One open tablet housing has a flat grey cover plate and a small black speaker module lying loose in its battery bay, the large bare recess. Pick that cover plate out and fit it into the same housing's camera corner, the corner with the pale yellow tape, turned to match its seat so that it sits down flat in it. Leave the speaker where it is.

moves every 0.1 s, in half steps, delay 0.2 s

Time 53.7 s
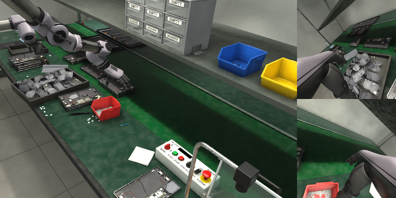C532 R469673564501600508600498503096t515488623i526605624m505606625r484606622l460602603e414579496 L354654602504600507524506403096t515512623i526395624m505394625r484394622l460398603e283595539

hold
B501495500
B505484500
B510469500
B514455500
B516446500
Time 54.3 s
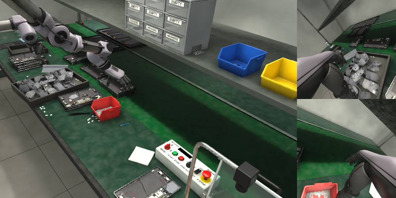C532 R473673561501600508600499503096t515488623i526605624m505606625r484606622l460602603e419579493 L358654599504600507524506403096t515512623i526395624m505394625r484394622l460398603e288595536

B516445500
B515449500
B513458500
B509471500
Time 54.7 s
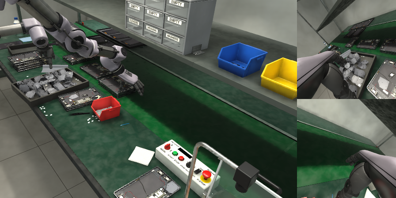C532 R491673549501600508600498503096t515488623i526605624m505606625r484606622l460602603e433579483 L376654587504600507524505403096t515512623i526395624m505394625r484394622l460398603e302595526

B504487500
hold
hold
hold
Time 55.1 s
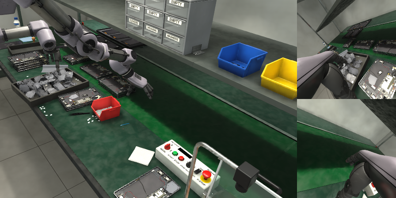C532 R500673543501600508600499503096t515488623i526605624m505606625r484606622l460602603e445579475 L385654581504600507524506403096t515512623i526395624m505394625r484394622l460398603e314596518

hold
hold
hold
Lm500501500
Lm500515500r501508501l500501501
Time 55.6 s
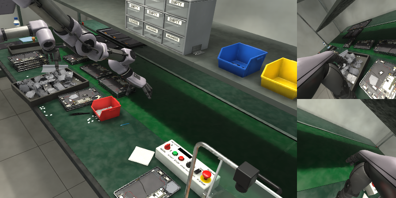C532 R499673544501600508600499503096t515488623i526605624m505606625r484606622l460602603e444579476 L384654582504600507524506403096t515512623i526395624m505394625r484394622l460398603e313595519

Lm500547485r503538496l504520506
Lm500555465r505563470l511551498
Li500501500m500543453r504554450l512562471
Lm500519463r502529453l508542452
Lr500505472l503516461
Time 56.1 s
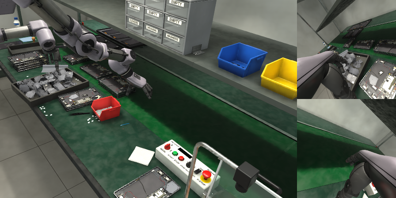C532 R499673544501600508600498503096t515488623i526605624m505606625r484606622l460602603e444579476 L384654581504600507524506403077t515512623i526395624m505446602r488446607l468434608e313595518

hold
Lr500499495l500500495
R520494475489502494500 L503506508498494500500t500497501i499507501r500500498l500499497
R557486430472508484500 L509518522498480500500t500493501i499511501
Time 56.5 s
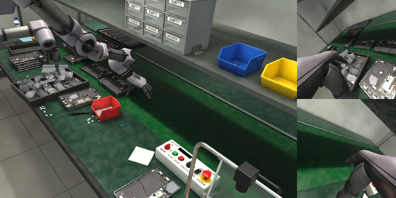C532 R499673544501600508600498503096t515488623i526605624m505606625r484606622l460602603e444579476 L384654581504600507524506403071t515512623i526396624m505457575r489460568l473464563e313595518

R592464380454516471500 L519528535496466499500t500490501i499513501
R610436340439526463500 L528532543494456501500t500489500i499511496
R612414318431536460500 L530532547494452501500t500490499i499511492
R598392312431544458500 L536526542493450503500t500490494i500505494
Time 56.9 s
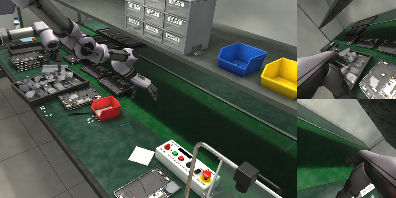C532 R513668526515598484599485497096t515488623i526605624m505606625r484606622l460602603e443584470 L387658586504600505540503408056t515504624i525408626m505457575r489460566l473463560e325598523

R578376315436548456500 L541518536493450503500t500493494i500504493
R548388349449542464500 L541508526495458503500t500495493i500502495
R522420402465532477500 L528502516497472504500t500496493
R505458452482518487500 L511502506498486502500t500493499i500506499m500500499r500500499l500500499
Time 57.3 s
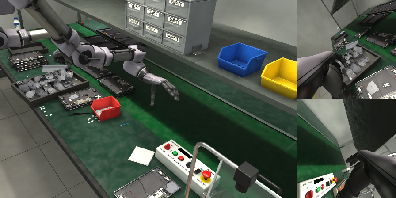C532 R530648491528577443589457484096t515488623i526605624m505606625r484606622l460602603e444586464 L393663594501600502566500425041t515493620i524417618m505457575r489460566l473463560e340599530

L504500503t500500499i500501500r500501500
Lt500500498i500499500r500500501
Lt500501497i500497500r500500501
Lm500500501l500500501
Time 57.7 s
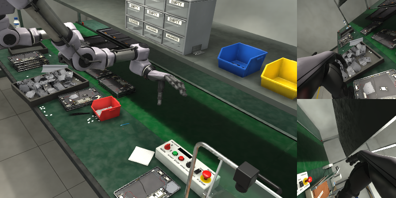C532 R533636477526565428580444479096t515488623i526605624m505606625r484606622l460602603e445587462 L397663596500600500576500435033t515487616i524422614m505457574r489460566l473463559e348598534

hold
hold
L500500502
hold
hold
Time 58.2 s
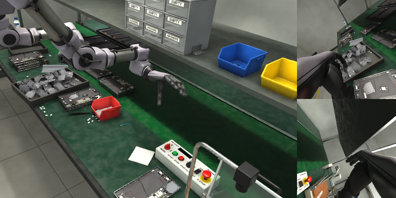C532 R533637477526564428580444479096t515488623i526605624m505606625r484606622l460602603e446587462 L397663596500600500575500434035t516488613i524419614m505457575r489460567l473463560e348598534

hold
R500502500 L500502500
R500510500e500510500 L500510500e500510500
R500522500e500522500 L500522500e500522500
R500534498e500536500 L500534500e500536500
R500544498e502540500 L500544500e500542500
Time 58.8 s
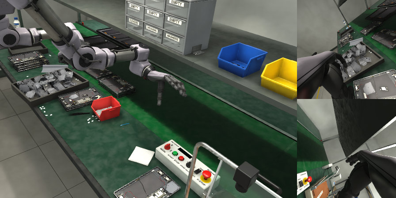C532 R533637477526564428580444479096t515488623i526605624m505606625r484606622l460602603e446587462 L397664596500600500575500434035t516488613i524419614m505457575r489460567l473463560e348599534

R500552500e505538505 L500554500e502544498
R500550500e505540505 L500552500e502544498
R500544500e502542502 L500544500e500544500
R500542500e500544500 L500540500e500544500
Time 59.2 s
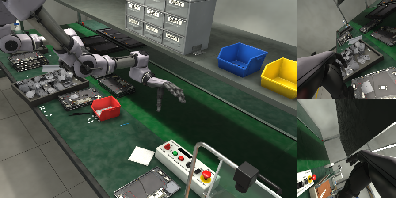C532 R533646477526564428580444479096t515488623i526605624m505606625r484606622l460602603e446595462 L397673596500600500575500434035t516488613i524419614m505457575r489460567l473463560e348607534

R500546500e500544500 L498544500e500544500
R500546500e502544502 L500546500e500544500
R500540500e500542500 L500540500e500542500
R500540500e500542500 L500540500e500542500
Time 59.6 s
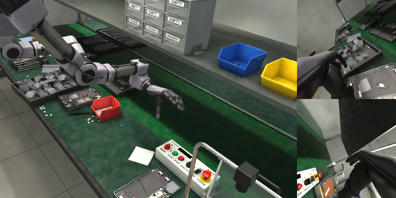C532 R533657477526564428580444479096t515488623i526605624m505606625r484606622l460602603e447606463 L397683596500600500575500434035t516488613i524419614m505457575r489460567l473463560e348618534

R500544500e500542502 L500544500e500544500
R498546500e500542502 L500546500e502544500
R500542500e500542500 L500542500e500542500
R500540500e500544500 L500540500e500544500
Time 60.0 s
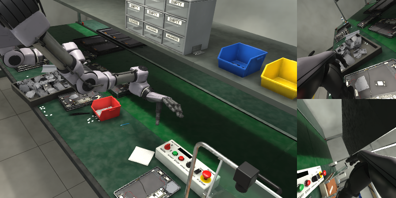C532 R533664477526564428580444479096t515488623i526605624m505606625r484606622l460602603e447612463 L397691596500600500575500434035t516488613i524419614m505457575r489460567l473463560e348624534

R500540500e500542500 L500540500e500542500
R500540500e500542500 L500540500e500542500
R500542500e500542500 L500542500e500542500
R500540500e498544500 L500538500e500544500
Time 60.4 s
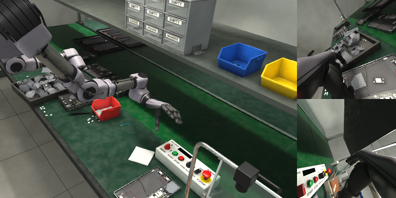C532 R533674477526564428580444479096t515488623i526605624m505606625r484606622l460602603e446623463 L397701596500600500575500434035t516488613i524419614m505457575r489460567l473463560e348635534

R500532500e494548497 L500530500e498544500
R500518500e494536497 L500518500e498532500
hold
hold
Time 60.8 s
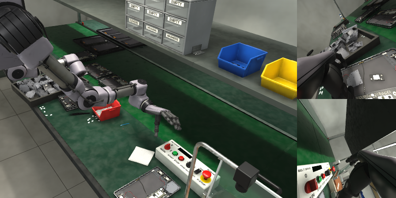C532 R533681477526564428580444479096t515488623i526605624m505606625r484606622l460602603e446630462 L397707596500600500575500434035t516488613i524419614m505457575r489460567l473463560e348642534

hold
hold
R500500500 L498516502500502500500
L495530505500506500500
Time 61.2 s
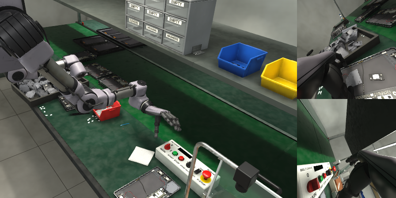C532 R533682477526564428580444479096t515488623i526605624m505606625r484606622l460602603e445632462 L397708596500600500575500434035t516488613i524419614m505457575r489460567l473463560e348643534

L495534505
L498528502
L500522500
L502518500
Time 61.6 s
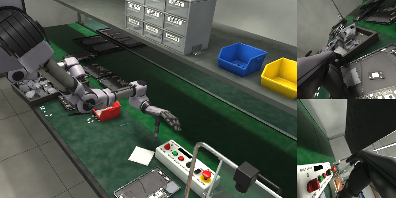C532 R533681477526564428580444479096t515488623i526605624m505606625r484606622l460602603e445632462 L396713597500600500574500432035t516488613i524419614m505457575r489460567l473463560e348643535

L500514500
L500508500
hold
hold
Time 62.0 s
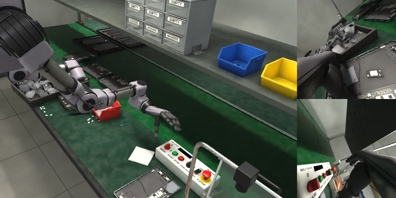C532 R533682477526564428580444479096t515488623i526605624m505606625r484606622l460602603e445632462 L396716597500600500574500432035t515488613i524419614m505457575r489460567l473463560e349643535

Lt501497496i500504496
Lt500495496i499505496
hold
Lt500495499i500504499
Lt500496499i500504499
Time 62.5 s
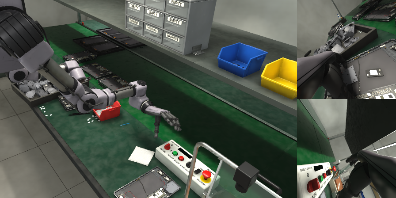C532 R533681477526564428580444479096t515488623i526605624m505606625r484606622l460602603e445632462 L396717597500600500574500432028t515484609i524424610m505457575r489460567l473463560e349643535

Lt500493500i499505500
Lt500498500i500501500
Lt501496499i500503499m500500498r500500498l500500498
Lt501496499i500504498m500500497r500500497
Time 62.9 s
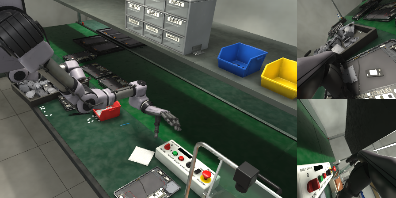C532 R533681477526564428580444479096t515488623i526605624m505606625r484606622l460602603e445632462 L396717597500600500574500432024t515480609i523426610m505457575r489460567l473463560e349643535

Li500505498m500500497l500500497
Lm500500497r500500497
L498498500m500500497r500500497l500500498
L500492500m500500497l500500498
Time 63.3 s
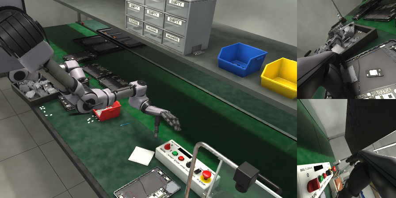C532 R533682477526564428580444479096t515488623i526605624m505606625r484606622l460602603e445632462 L396717597500600500574500432024t515481609i523426609m505457571r489460563l473463557e349643535

L500486500m500500497r500500497l500500498
L500480500
L510480501t501495499m500500497r500499497l500499498
L530480502500502502500
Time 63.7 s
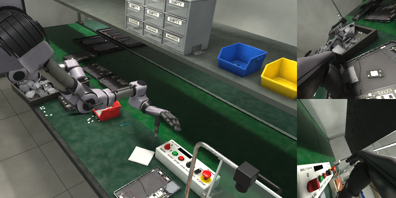C532 R533681477526564428580444479096t515488623i526605624m505606625r484606622l460602603e445632462 L396714597500600500574500432024t515481609i523427609m505456568r489460560l473463555e348643534

L558482504500504500500
L580488504500506500500m500499498r500499499l500499499
L596494506500508500500
L604496507500508500500
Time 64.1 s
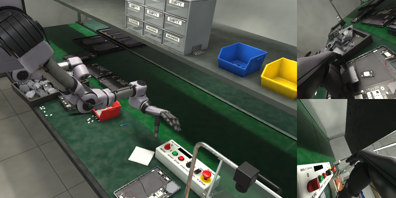C532 R533681477526564428580444479096t515488623i526605624m505606625r484606622l460602603e445632462 L404711597500600500572500431024t516481609i523427609m505456566r488459558l473462553e353643535

L596498508500508500500
L584500506500506500500
L566502504500506500500
L552506502
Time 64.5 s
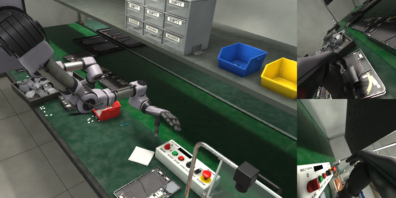C532 R533681477526564428580444479096t515488623i526605624m505606625r484606622l460602603e445632462 L425710599499600500568500427025t515481609i523427609m505455564r488458557l473461553e375636539

L532510501
L516514500500502500500
L506516501
L500512500
